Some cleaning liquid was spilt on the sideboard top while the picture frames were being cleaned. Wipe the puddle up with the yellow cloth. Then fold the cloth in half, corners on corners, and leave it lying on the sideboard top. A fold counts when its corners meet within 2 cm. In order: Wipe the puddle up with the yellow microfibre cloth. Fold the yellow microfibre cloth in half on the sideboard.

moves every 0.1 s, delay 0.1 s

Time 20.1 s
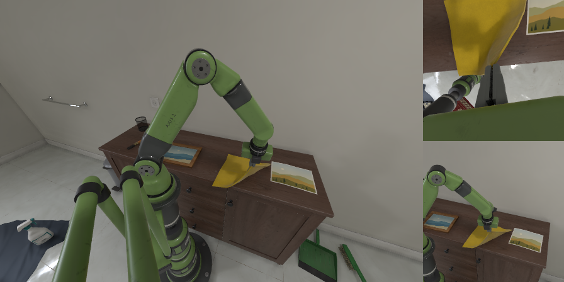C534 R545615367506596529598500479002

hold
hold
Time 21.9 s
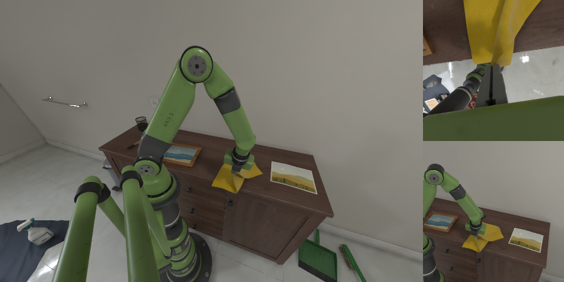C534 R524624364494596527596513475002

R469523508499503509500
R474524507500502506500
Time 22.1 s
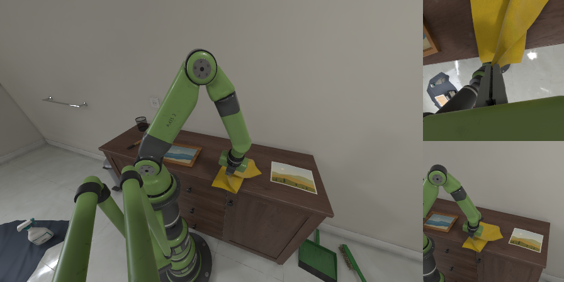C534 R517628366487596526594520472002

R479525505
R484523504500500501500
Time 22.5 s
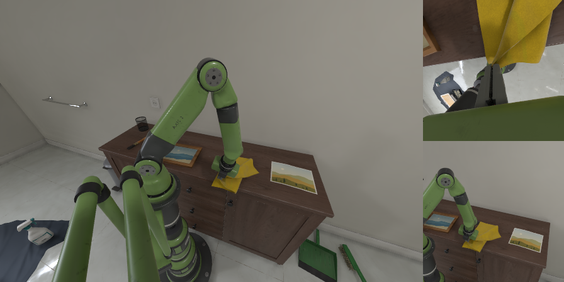C534 R508638368482595527592525471002

R497505500
hold
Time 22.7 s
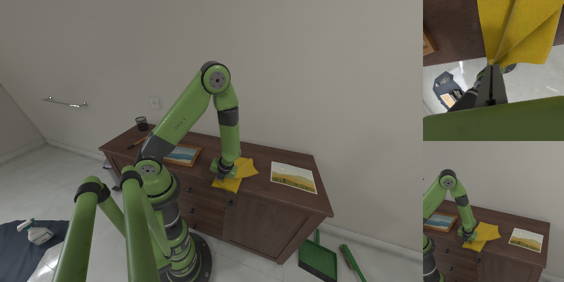C534 R507641368482595526592525471002

hold
hold
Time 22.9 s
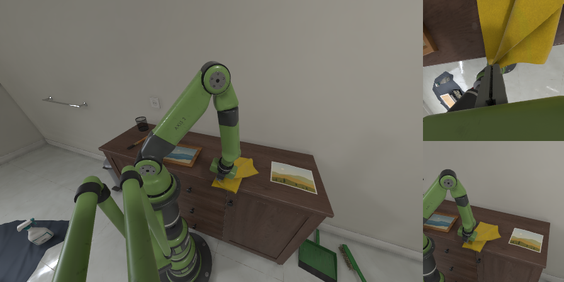C534 R507641368482595526592525471002

hold
hold
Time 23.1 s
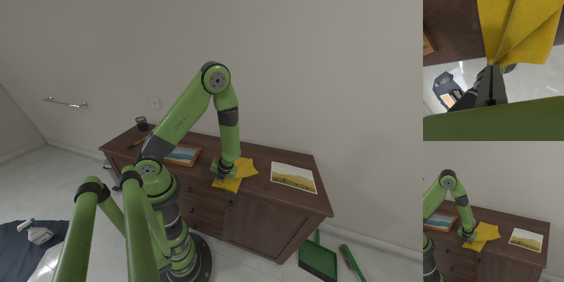C534 R507641368482595526592525471002

hold
R499505500
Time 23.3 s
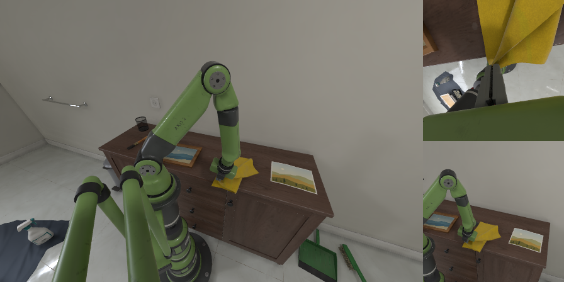C534 R507641368482595526592525471002

R497511499
R496515498
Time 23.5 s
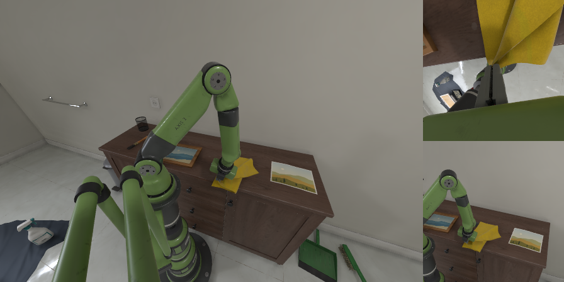C534 R507641368483595526592525471002

R496516498
R497515498
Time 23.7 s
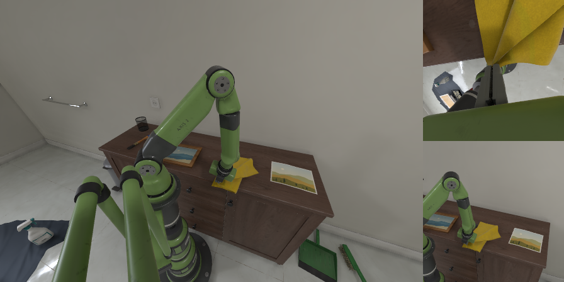C534 R506645368482595526592525471002

R497513498
R498508499
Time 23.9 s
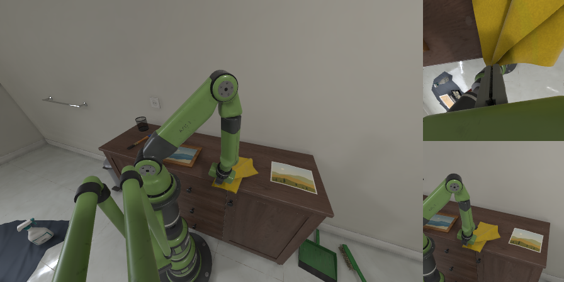C534 R505647368482595526592525471002

hold
hold
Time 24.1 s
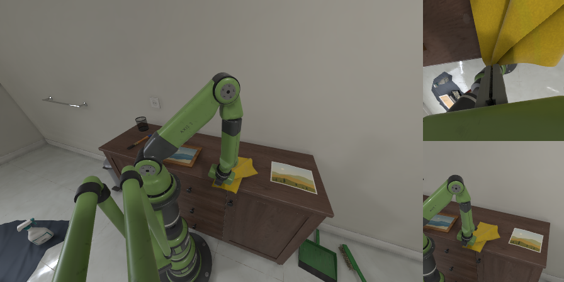C534 R505650367482595526592525471002

hold
hold
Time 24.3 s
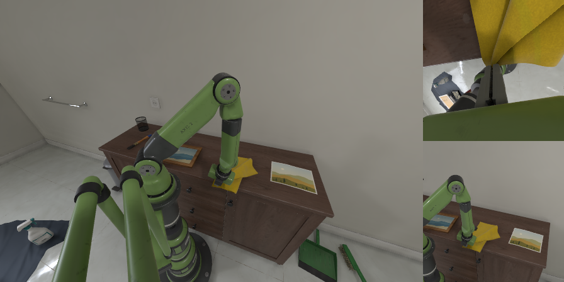C534 R505650367482595526592525471002

hold
hold
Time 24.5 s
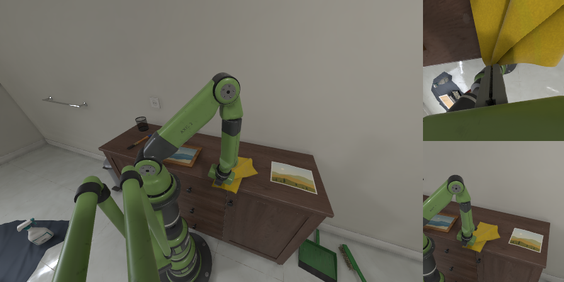C534 R505649367482595526592525471002

hold
hold
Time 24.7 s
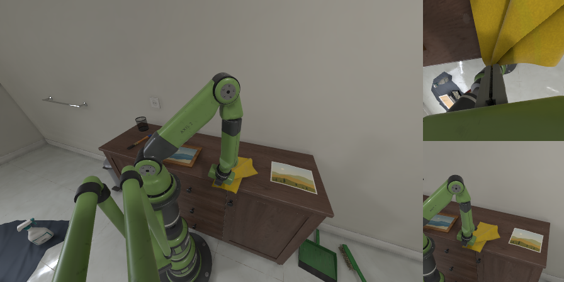C534 R505649367482595526592525471002

R500499500500500500530
R500497500
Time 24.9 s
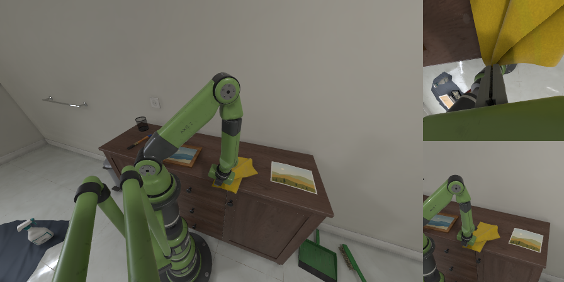C534 R505649367482595526592525471002

R500494500
R500489500
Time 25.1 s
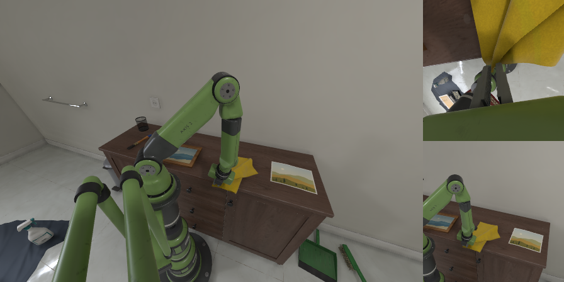C534 R505649367482595526592525471019

R503480501
R506472502
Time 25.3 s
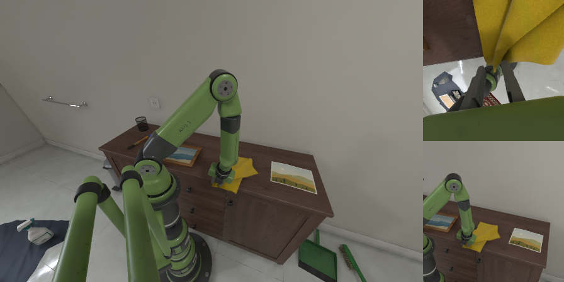C534 R505647367482595526592525471032

R514467504500502499500
R522467507500505498500
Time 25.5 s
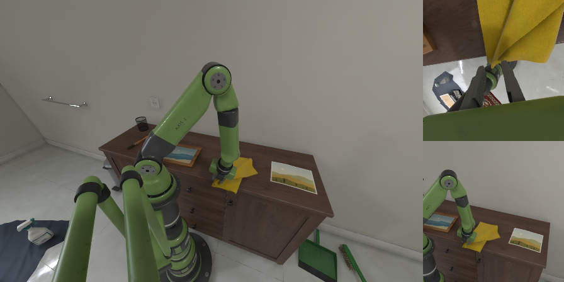C534 R506640368483595526592525471032

R533476512500510495500
R543487515500515492500
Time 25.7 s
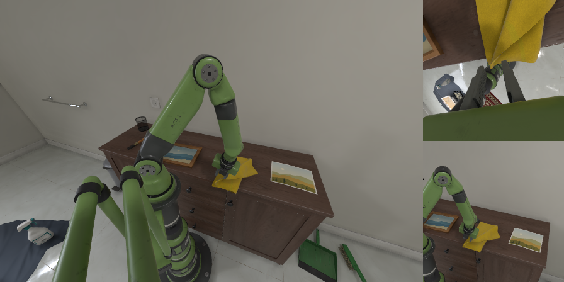C534 R511633370486595527591523467032

R549495517499518491500
R551497518499518490500
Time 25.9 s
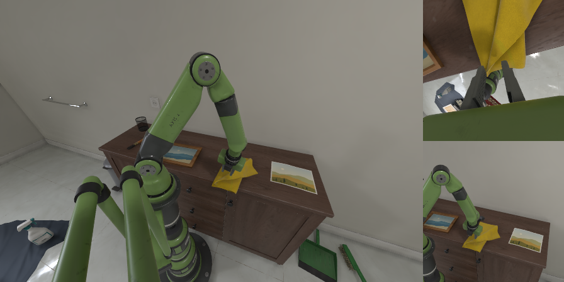C534 R520632373494596528588518457032

R552497518500518490500
R551497517500518490500
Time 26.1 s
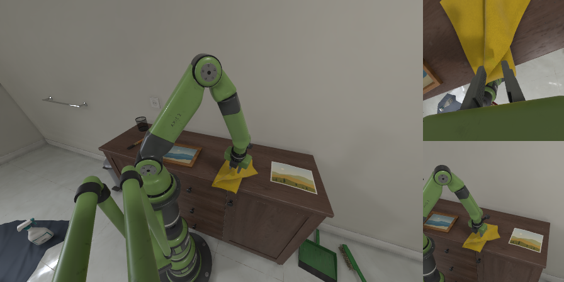C534 R530631376504596527583512446032

R551498516500519490500
R549501516500518490500
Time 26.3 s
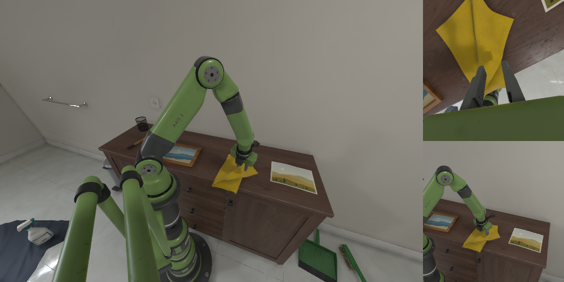C534 R540631380513596526577507436032

R544508515500513492500
R537516513500507496500
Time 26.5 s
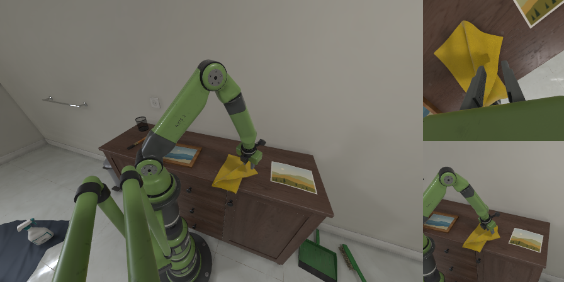C534 R550631383522595524569502427032

R529520510
R521520508500501499500
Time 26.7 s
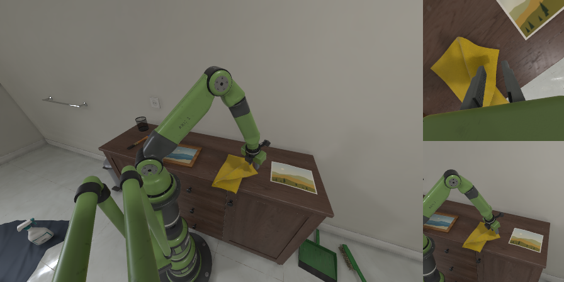C534 R557635385525594523566501425032

R512513505
hold
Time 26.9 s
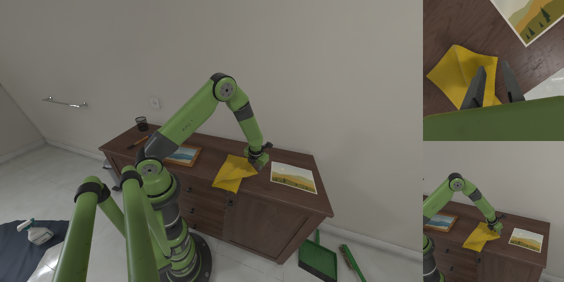C534 R561639386526594522566500425032

R501500500
hold
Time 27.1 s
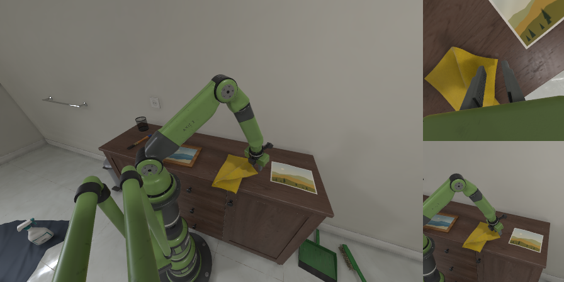C534 R561639387526594522566500425032

hold
R503512502
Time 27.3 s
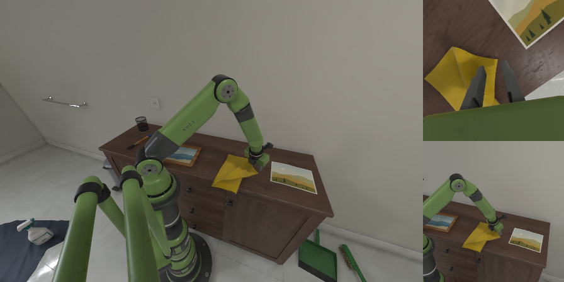C534 R561639387526594522566500425032

R505522503
R506526504
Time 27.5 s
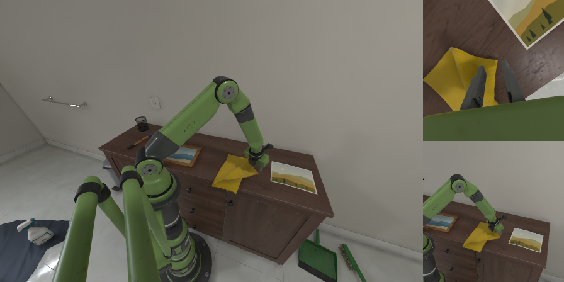C534 R562640387526594522566500424032

R505521503
R503516502
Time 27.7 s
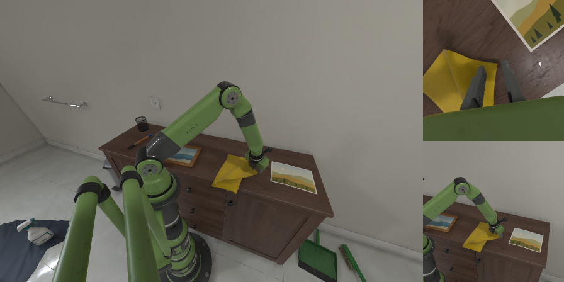C534 R563647388526594522566500425032

R501512500
R500507500
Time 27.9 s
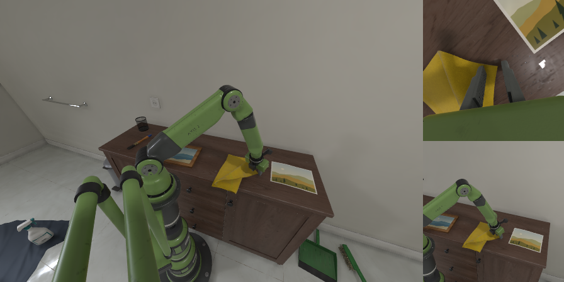C534 R563650388526594522566500425032

R500503500
hold
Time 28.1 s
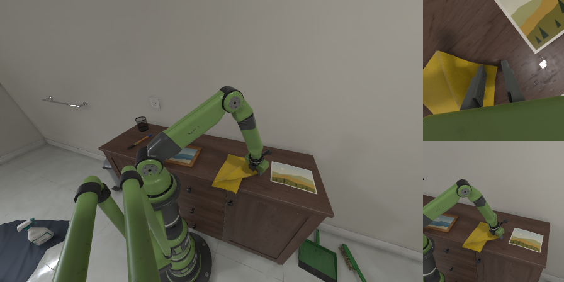C534 R563650388526594523566500425032

hold
hold
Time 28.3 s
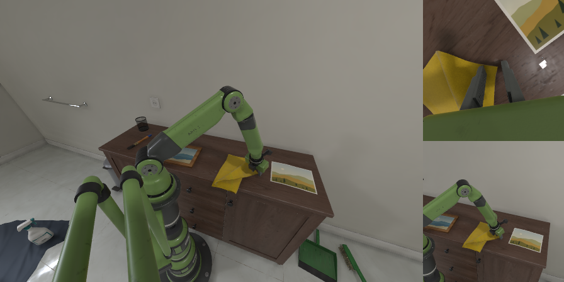C534 R563650388526594523566500425032

hold
hold
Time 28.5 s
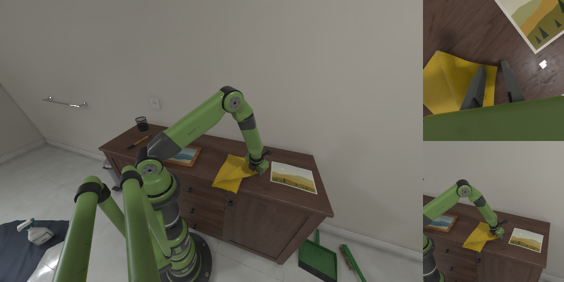C534 R563650388526594523566500425032

R500503500500500500484
R500504500
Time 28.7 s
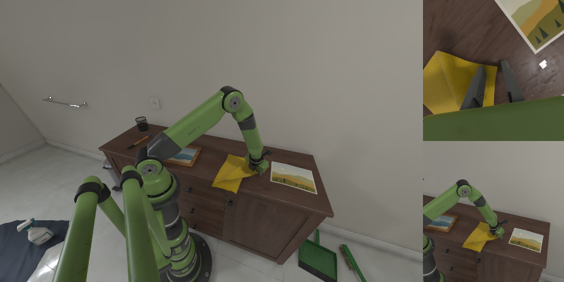C534 R563650388526594523566500425032

R501505500
hold
